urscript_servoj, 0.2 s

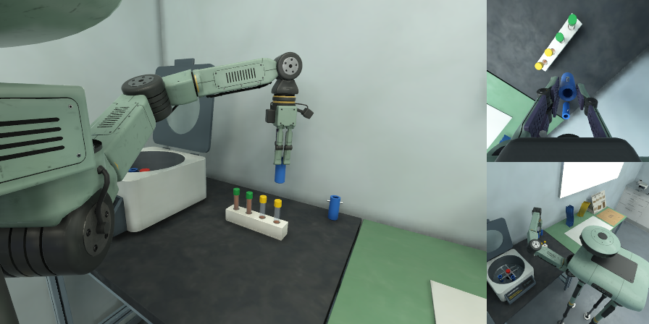R joints -27 114 81 81 67 102 2, 742 -164 209, 0 0 -100, 87 50 0, 30. Torso joints 616. Base. Camera 68 -323 385, 89 36 -27, 38 -92 2
servoj([-0.4754, 1.9960, 1.4115, 1.4214, 1.1683, 1.7739, 0.0284])
rq_move(191)
set_torso([0.616])
set_base([0.000, 0.000, 0.0000])

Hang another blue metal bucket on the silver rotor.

servoj([-0.5556, 2.0260, 1.3800, 1.4508, 1.1272, 1.7982, -0.0444])
rq_move(253)
